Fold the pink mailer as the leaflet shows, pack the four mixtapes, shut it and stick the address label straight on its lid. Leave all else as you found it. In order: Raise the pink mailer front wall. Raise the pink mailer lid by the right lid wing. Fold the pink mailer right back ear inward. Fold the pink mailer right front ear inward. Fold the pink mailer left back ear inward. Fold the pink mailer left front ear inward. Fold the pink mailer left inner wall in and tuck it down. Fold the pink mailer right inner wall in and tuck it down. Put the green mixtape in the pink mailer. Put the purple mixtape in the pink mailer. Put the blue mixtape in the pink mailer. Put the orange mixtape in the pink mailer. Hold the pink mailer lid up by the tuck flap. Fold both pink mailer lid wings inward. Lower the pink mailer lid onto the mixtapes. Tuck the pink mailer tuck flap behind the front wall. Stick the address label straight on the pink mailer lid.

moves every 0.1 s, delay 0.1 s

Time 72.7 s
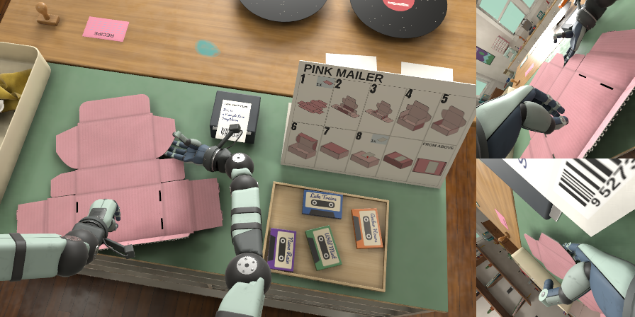C567 R462754371417460539464592516080t514517591i521612591m504614597r487610593e509721278 L433752315500600500499500400003t513470604i517454605m503453605r490453602e387656275

Li500498501m500499500
hold
Li500499500m500499500
hold
Re501501500 L499502499e498506502
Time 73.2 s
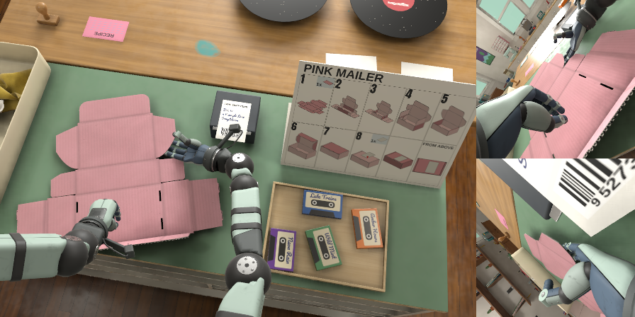C567 R462754371417460539464592516080t514517591i521612591m504614597r487610593e509721278 L433752315500600500499500400002t513468605i518453605m503453605r490453602e387656275

R499497497e505503500 L499506499e498511502
Re508505500 L500510499e499514501
Re509506500 L500513499e500516501
Re509507500 L499516499e500518501
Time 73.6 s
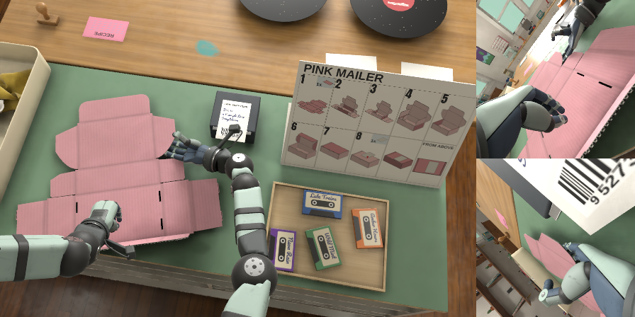C567 R462753371417460539464592516080t514517591i521612591m504614597r487610593e513722278 L433756315500600500499500400002t513468605i518453605m503453605r490453602e387661276

Re508508500 L499517499e500520501
Re507508500 L499517498e500520501
R499499499e505508501 L499516498e500519501
Re503507501 L499514499e500516500
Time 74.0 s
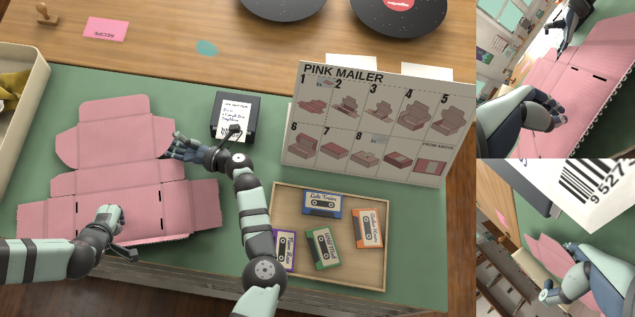C567 R462753371417460539464592516080t514517591i521612591m504614597r487610593e518725277 L433764315500600500499500400002t513468605i518453605m503453605r490453602e387669276

R499499498 L499510499e500513501
L500505499e500508501
hold
hold
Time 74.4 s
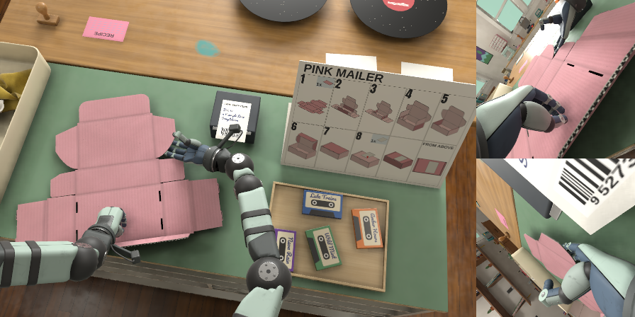C567 R462753371417460539464592516080t514517591i521612591m504614597r487610593e520727277 L433767315500600500499500400002t513468605i518453605m503453605r490453602e387672275

hold
hold
L498502501
L497505503
L497506503500500501500
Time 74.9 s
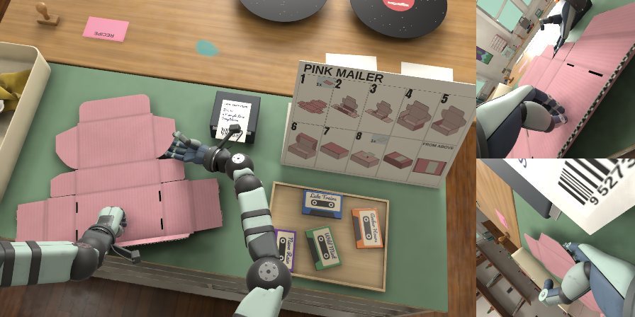C567 R462753371417460539464592516080t514517591i521612591m504614597r487610593e519727277 L433767316500600500499500400002t513468605i518453605m503453605r490453602e387673276

L498507502
Rr500500499 L499507501
L499506500
Rr499499500 L499505499i500498501
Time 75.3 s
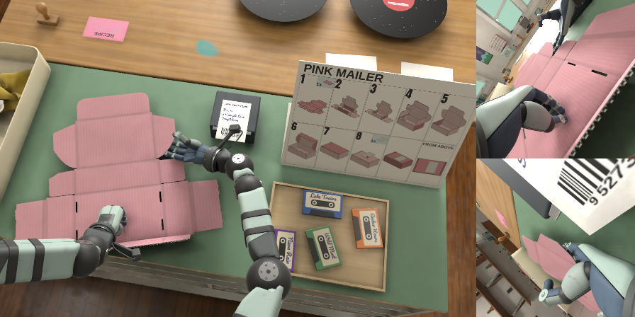C567 R462754371417460539464592516080t514517591i521612591m504614597r487611591e519727277 L432770317499600500499500400001t513468605i518455605m503453605r490453602e387674277

Ri500501499r499498502 L499506499
Ri500503497r499497503 Lt500501500
Ri499504496r499495505 Li500498501
Ri499500500r499493506
